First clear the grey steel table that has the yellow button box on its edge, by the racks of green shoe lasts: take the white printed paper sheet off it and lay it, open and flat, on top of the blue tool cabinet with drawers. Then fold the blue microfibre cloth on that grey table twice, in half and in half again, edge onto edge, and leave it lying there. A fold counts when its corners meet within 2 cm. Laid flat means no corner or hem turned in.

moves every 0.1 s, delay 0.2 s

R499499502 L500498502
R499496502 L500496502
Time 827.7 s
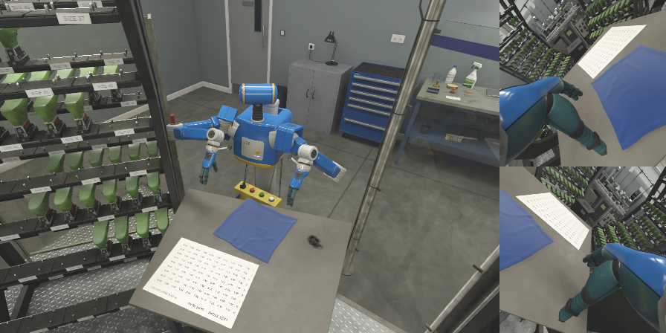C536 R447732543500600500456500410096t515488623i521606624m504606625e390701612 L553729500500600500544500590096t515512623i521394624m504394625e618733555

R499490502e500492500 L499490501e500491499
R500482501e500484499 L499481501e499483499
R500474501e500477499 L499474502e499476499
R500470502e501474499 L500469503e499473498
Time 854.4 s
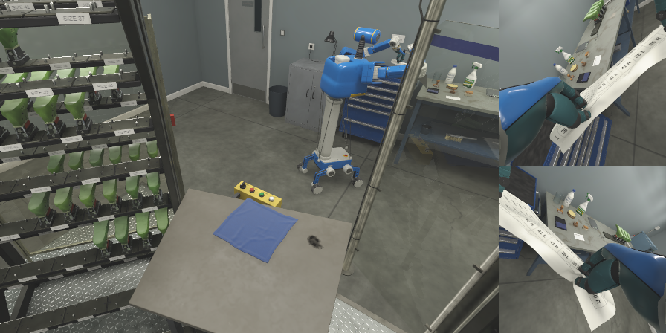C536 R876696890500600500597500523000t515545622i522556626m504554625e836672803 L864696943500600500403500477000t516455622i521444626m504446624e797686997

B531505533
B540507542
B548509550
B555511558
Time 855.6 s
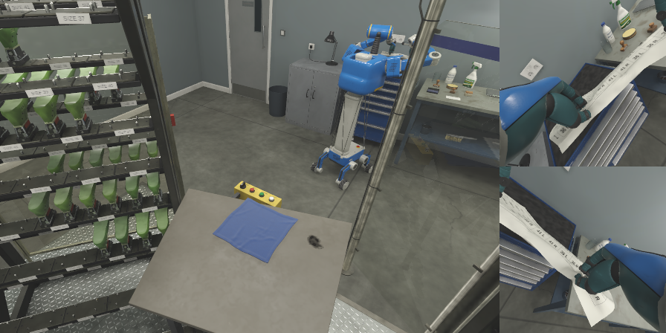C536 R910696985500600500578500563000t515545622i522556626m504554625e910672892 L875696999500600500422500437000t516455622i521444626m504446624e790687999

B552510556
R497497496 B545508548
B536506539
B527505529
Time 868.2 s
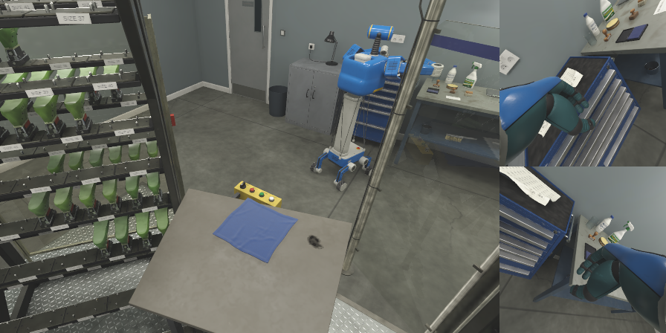C536 R912731946500600500585500553025t515527625i521567626m504566625e898687849 L872731999500600500415500448025t515473624i521433625m504433625e781705999

B442491434
B448492441
B455493450
B463494459
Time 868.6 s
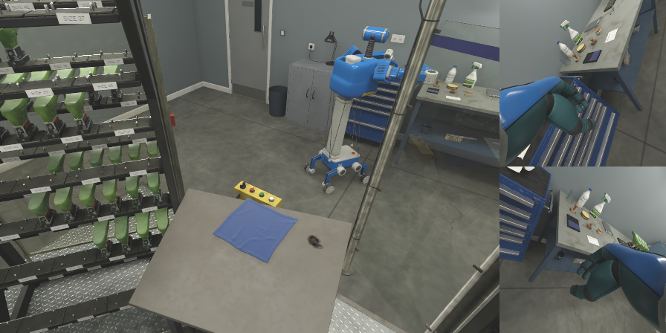C536 R895731898500600501594500533025t515527625i521567626m504566625e861687807 L870731968500600500406500467025t515473624i521433625m504433625e788705999

B473495469
B484497481
B493498491
B497497494
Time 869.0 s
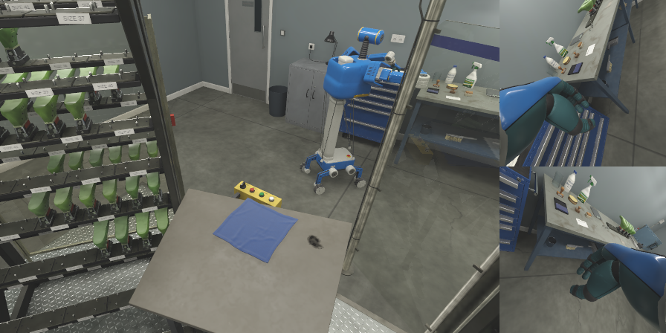C536 R880731872500600501598500521025t515527625i521567626m504566625e836687786 L864731945500600500402500479025t515473624i521433625m504433625e789705999

B496494489
B492489480
B488484470
B485479462
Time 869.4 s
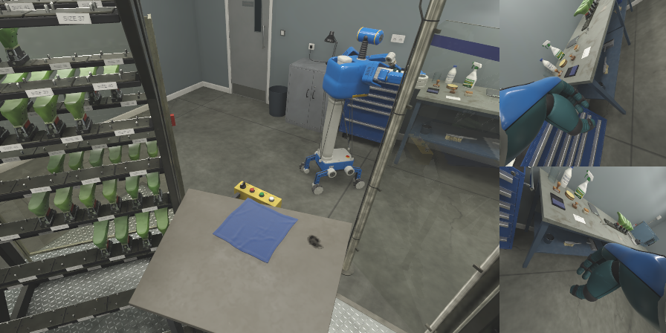C536 R879732867500600500598500518025t515527625i521567626m504566625e830687781 L865732941500600499402500482025t515473624i521433625m504433625e791705999

B481475454
B477471447
B474468439
B472465434
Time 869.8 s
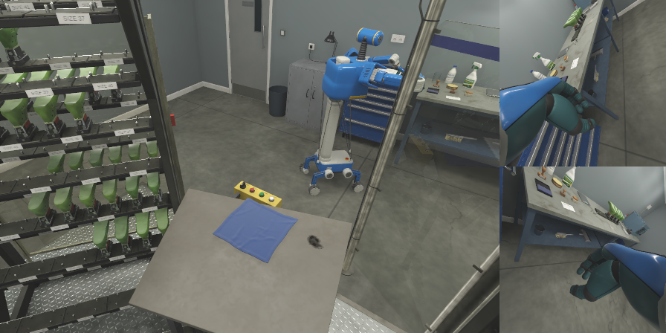C536 R871731842500600500600500507025t515527625i521567626m504566625e814687761 L866731917500600499400500493025t515473624i521433625m504433625e799705984

B470463428
B468461425
B466459421
B465458419
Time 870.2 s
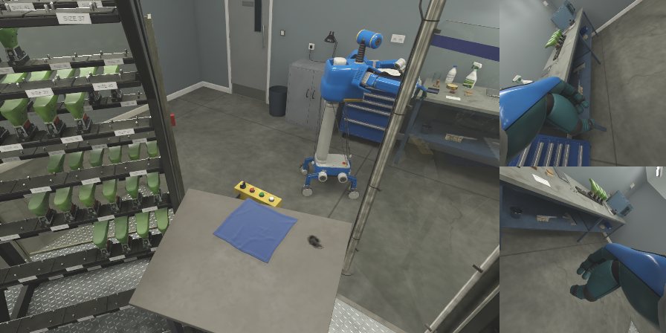C536 R849731793500600500599500485025t515527625i521567626m504566625e769687724 L860731867500600500401500515025t515473624i521433625m504433625e811705943

B464457416
B463456415
B464457417
B464458418
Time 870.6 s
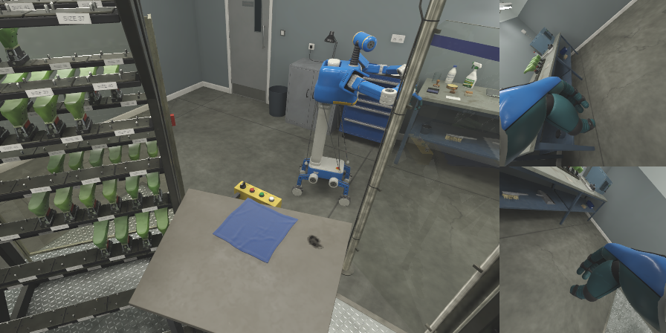C536 R812732748500600500592500461025t515527625i521567626m504566625e718687700 L841732817500600500408500539025t515473624i521433625m504433625e812705903

B465459419
B467460423
B470463429
B472465433
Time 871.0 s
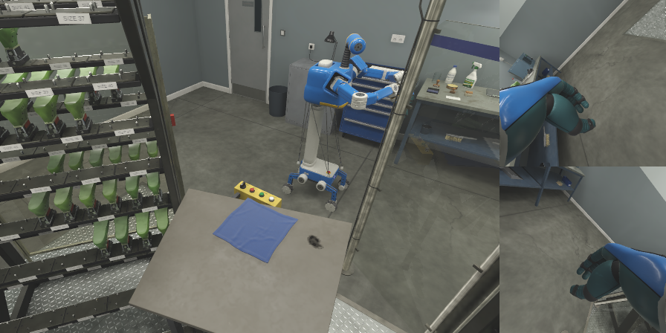C536 R766732712500600501580500440025t515527625i521567626m504566625e665687689 L810731773500600500420500560025t515473624i521433625m504433625e803705864

B474468438
B477471446
B481475453
B485480461
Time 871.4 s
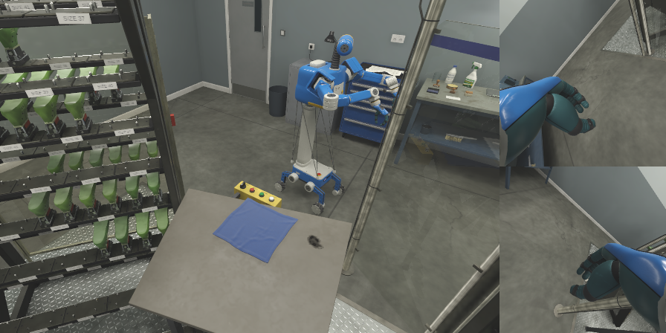C536 R724732693500600501567500426025t515527625i521567626m504566625e622687690 L779731744500600500433500574025t515473624i521433625m504433625e790705836

B487484469
B491488478
B495493487
B499497494
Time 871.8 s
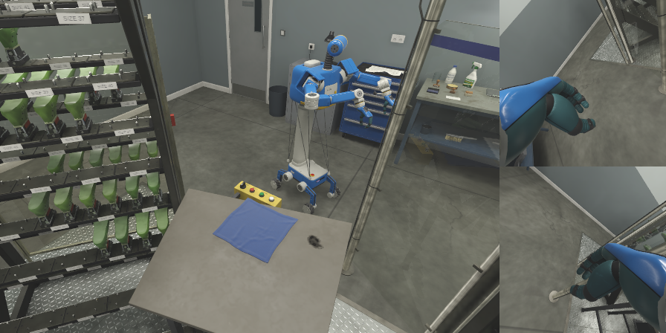C536 R701731687501600500560500420025t515527625i521567626m504566625e604687692 L761731731500600500441500580025t515473624i521433625m504433625e783705825

B503496493
B508492485
B513487475
B517481466
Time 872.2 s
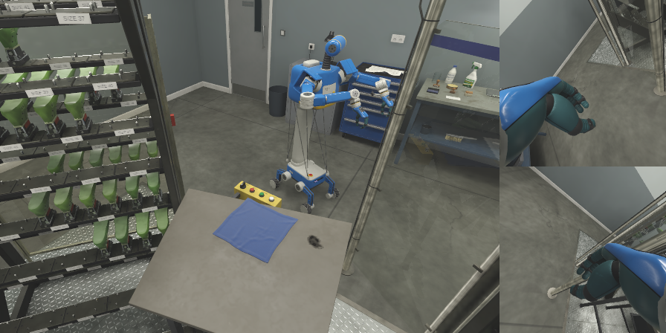C536 R694731684500600500557500418025t515527625i521567626m504566625e595687692 L756731727500600500444500583025t515473624i521433625m504433625e780705816

B521476456
B525471447
B529468440
B532463432
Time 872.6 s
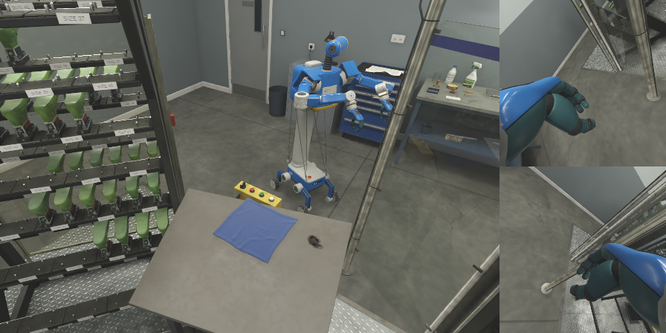C536 R676731669500600500547500412025t515527625i521567626m504566625e575687687 L742731704499600500453500588025t515473624i521433625m504433625e775705786

B534461427
B535458423
B536457420
B538455418
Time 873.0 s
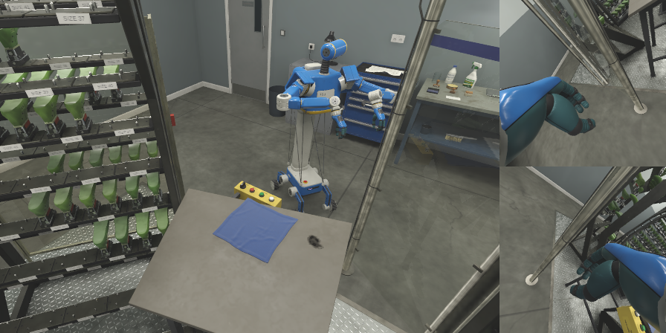C536 R644731648500600500531500405025t515527625i521567626m504566625e551687684 L715731671500600500469500595025t515473624i521433625m504433625e764705751

B538455418
B537455419
B536456420
B535459423
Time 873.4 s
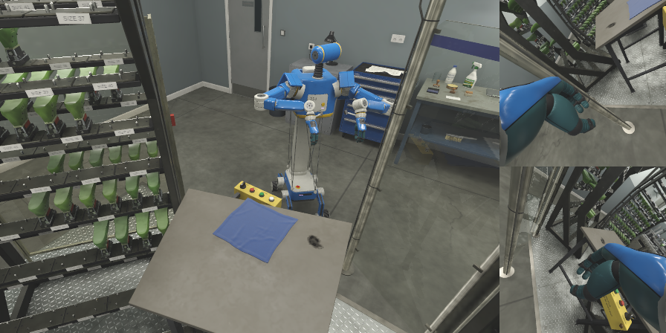C536 R588732628500600500504500400025t515527625i521567626m504566625e505687690 L663732631500600500496500600025t515473624i521433625m504433625e728705691

B533461428
R501498503 B531464434
B528468440
B524472448
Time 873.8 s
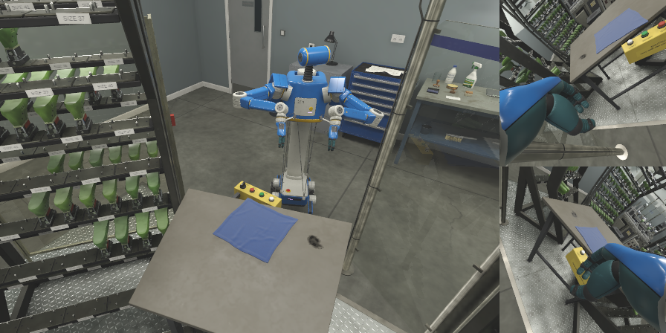C536 R539732624500600500482500402025t515527625i521567626m504566625e473687702 L613731611500600500518500598025t515473624i521433625m504433625e692705655

B520477457
B517482465
B512487475
B507492485
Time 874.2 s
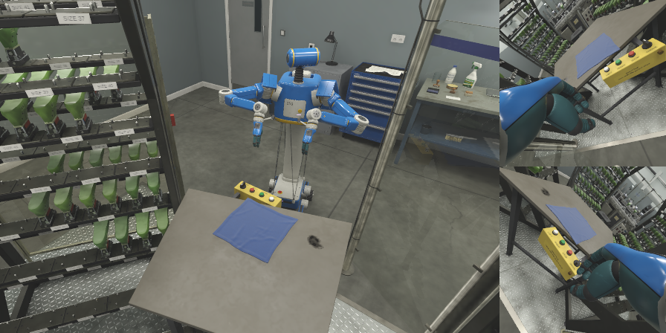C536 R510732627501600500469500405025t515527625i521567626m504566625e458687710 L581731604500600500531500595025t515473624i521433625m504433625e670705640

hold
hold
B500500500
B503500500
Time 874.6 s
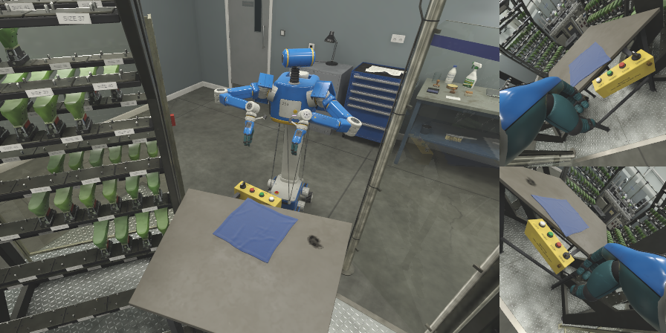C536 R499732629501600500464500407025t515527625i521567626m504566625e452687715 L569731603500600500536500593025t515473624i521433625m504433625e660705634

B510501500
B519502499
B527503498
B536505497
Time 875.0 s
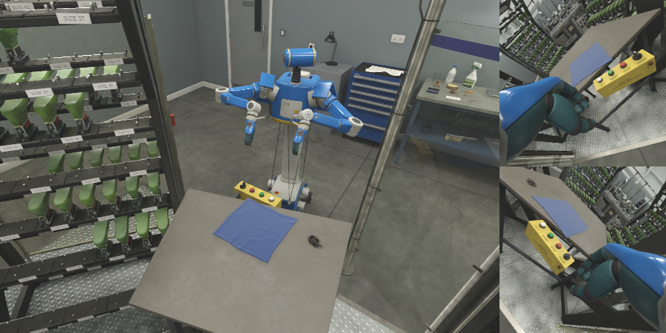C536 R500731628500600500464500407025t515527625i521567626m504566625e451687711 L570731601500600500536500593025t515473624i521433625m504433625e659705630

B544506497
B551506496
B556507496
B561508496
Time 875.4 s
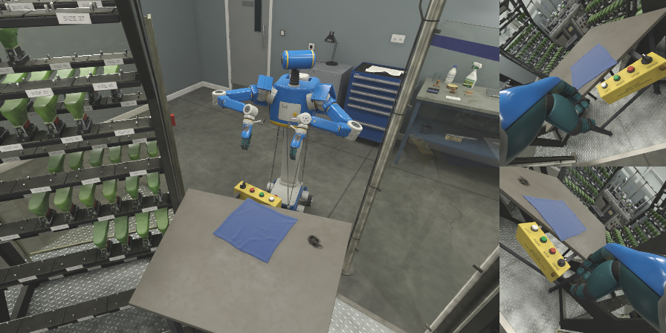C536 R495731615500600500463500407025t515527625i521567626m504566625e448687700 L565731587500600500537500593025t515473624i521433625m504433625e655705617

B566508495
B569508494
B571508495
B571508495
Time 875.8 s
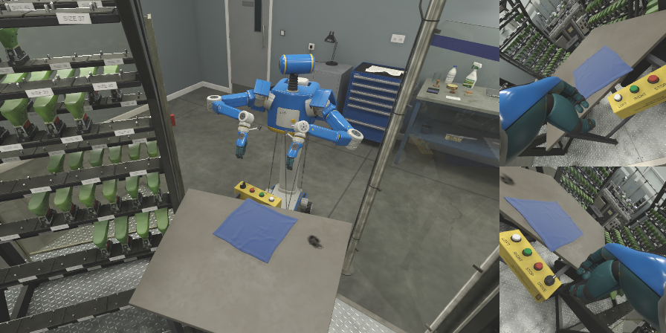C536 R486731587500600500462500408025t515527625i521567626m504566625e439687670 L555731559500600500538500592025t515473624i521433625m504433625e644705584

B570508495
B569509495
B565508495
B562507495
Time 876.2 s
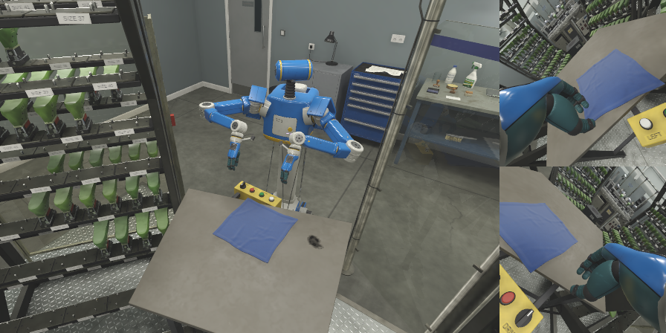C536 R476732559500600500460500408025t515527625i521567626m504566625e430687643 L545731529500600500540500592025t515473624i521433625m504433625e635705554

B555507496
B549506496
B543505497
B535504498
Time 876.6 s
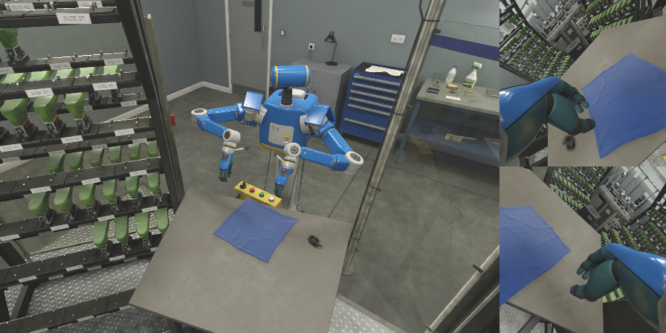C536 R468732537500600500459500409025t515527625i521567626m504566625e425687626 L537732507500600500541500591025t515473624i521433625m504433625e628705535

B526504498
B518502498
B509501499
hold
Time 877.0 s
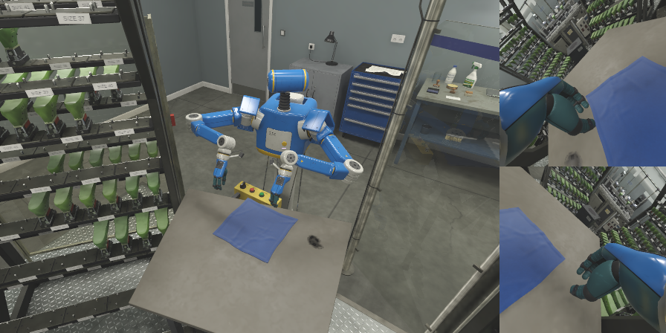C536 R463732523500600500459500409025t515527625i521567626m504566625e420687612 L531732492500600500542500591025t515473624i521433625m504433625e623705519

hold
hold
hold
hold
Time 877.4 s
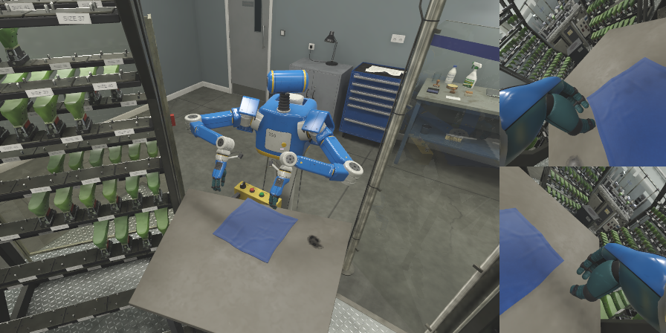C536 R462731522500600500458500409025t515527625i521567626m504566625e419687610 L530731491500600500542500591025t515473624i521433625m504433625e622705517

R500504493500501500500 L498504492500501500500
R501508487500502500500 L497508484500502500500
R502515477500503500500 L494515472500503500500
R502520468500504500500 L491521463500504500500
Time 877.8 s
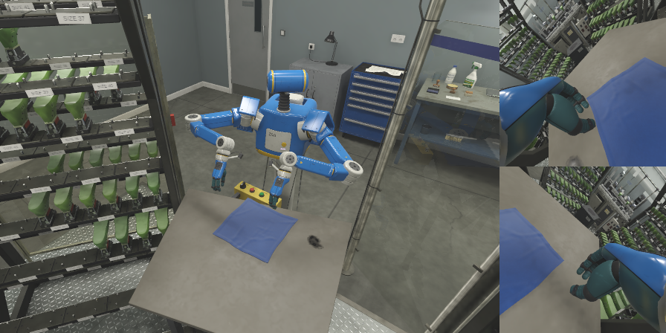C536 R462733520500600500458500409025t515527625i521567626m504566625e420688608 L530732489500600500542500591025t515473624i521433625m504433625e621706517

R502525461500504500500 L489526455500504500500
R502526459500505500500 L489527453500504500500
R502527460499505501500 L489527453499505501500
R501526462499505501500 L489526455499505501500
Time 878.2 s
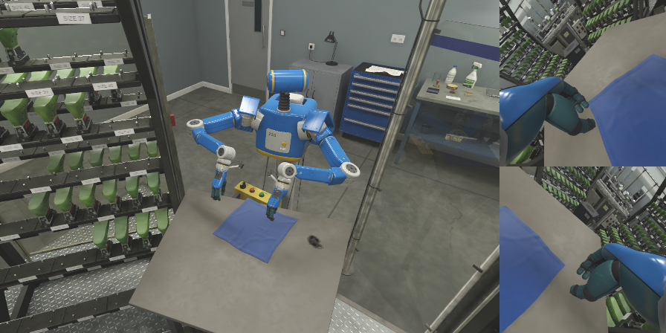C536 R462741507501600501453501412025t515527625i521567626m504566625e426694596 L526741474501600501547499588025t515473624i521433625m504433625e616710516

R500527465499504501500 L489527458499504500500
R497527467499503500500 L488527462499503500500
R494529470499502500500 L487529467
R490528475 L487528473499502501500
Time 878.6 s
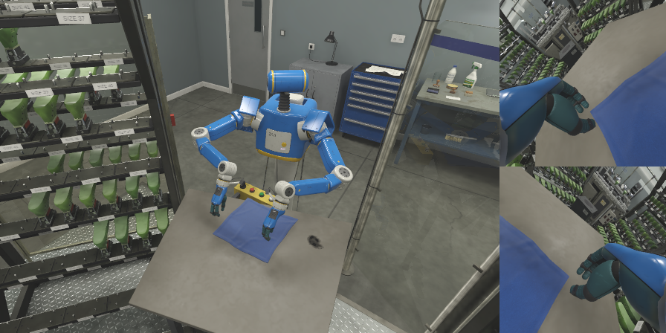C536 R463751493500600501448501415025t515527625i521567626m504566625e433699587 L522751458500600501552499586025t515473624i521433625m504433625e609712515

R490524482 L489523481
R492518488 L491517487
R496508495 L495508495
R499502500
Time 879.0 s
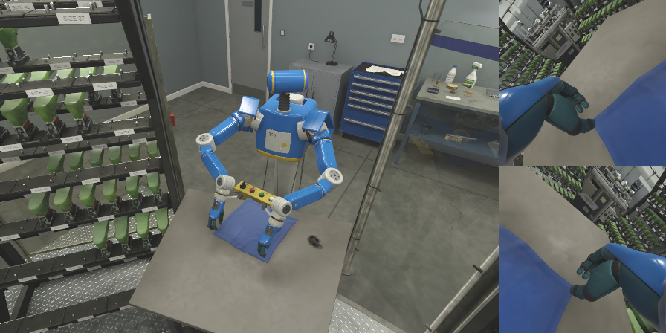C536 R460763482500600501446501416025t515527625i521567626m504566625e440704581 L517763446500600501554499584025t515473624i521433625m504433625e598715515

hold
hold
hold
hold
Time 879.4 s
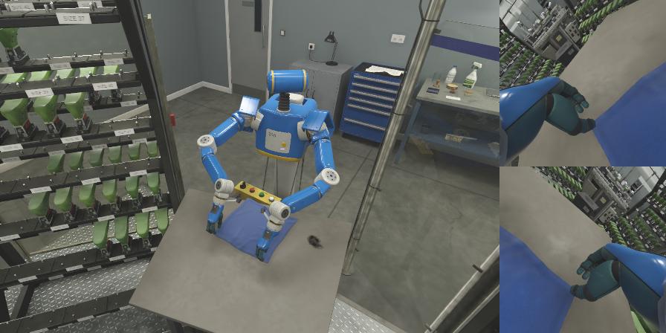C536 R458766481500600500446500416025t515527625i521567626m504566625e441705580 L515766444500600501554500584025t515473624i521433625m504433625e595716515

hold
R499498501
hold
R499498502
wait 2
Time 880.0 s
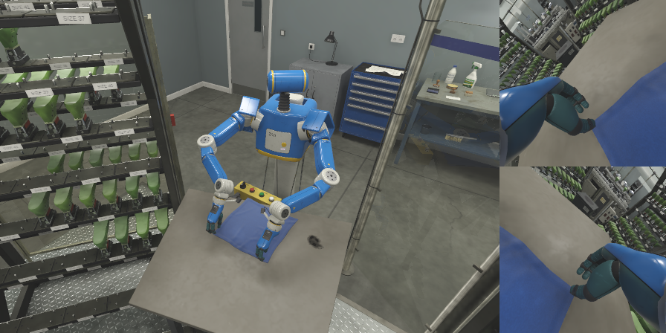C536 R458766481500600500446500416025t515527625i521567626m504566625e441705580 L515766444500600500554500584025t515473624i521433625m504433625e595716515

hold
R501507501 L500507501
R501515501 L499515502
R502521501 L499521503e494506502
R501520500 L500520502
